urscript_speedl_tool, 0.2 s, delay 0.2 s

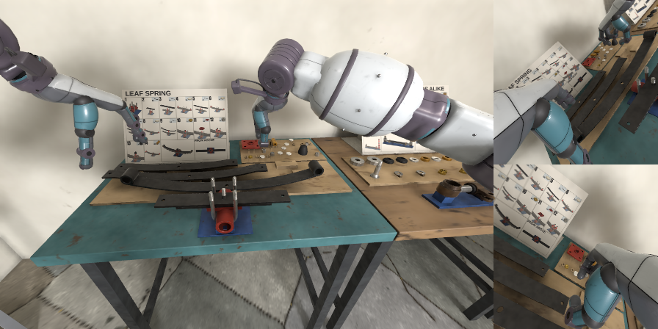R 45 255 566, 1 100 -1, -8 1 100, 22, tips 24 29 133, 25 89 135, 8 54 93. L -311 199 410, 0 100 0, -35 0 -94, 119, tips 21 14 152, 30 -130 154, 6 -130 154. Base. Head -4 31. Camera 403, 0 52 86, 100 0 0

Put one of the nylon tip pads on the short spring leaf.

speedl(in_tool([-0.116, 0.169, 0.047, 0.00, 0.00, 0.00]), a=5) # right
rq_move(213) # right
set_thumb([0.000, 0.019, -0.003]) # right
set_index([0.000, 0.000, 0.000]) # right
set_middle([0.000, 0.000, 0.000]) # right
speedl(in_tool([0.000, 0.000, 0.000, 0.00, 0.00, 0.00]), a=5) # left
rq_move(0) # left
set_thumb([0.000, 0.000, 0.000]) # left
set_index([0.000, 0.000, 0.000]) # left
set_middle([0.000, 0.000, 0.000]) # left
set_base([0.000, 0.000, 0.00])
set_head([0.00, 0.00])
